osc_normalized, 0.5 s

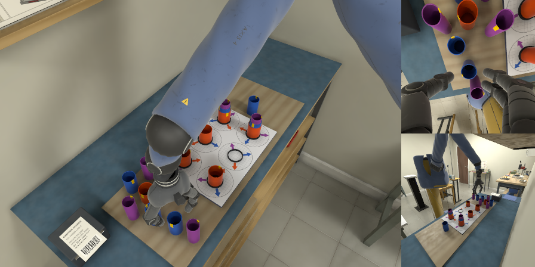R 613 -480 129, 0 0 -100, -86 -50 0, 62, tips 0 -43 176, 15 42 178, -15 41 178. Camera 583 -109 887, -9 -65 -76, -99 13 0

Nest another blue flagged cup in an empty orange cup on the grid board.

[-0.001, -0.001, -0.225, 0.000, 0.000, -0.001, 0.19, 0.000, 0.000, 0.000, 0.000, 0.000, 0.000, 0.000, 0.000, 0.000]
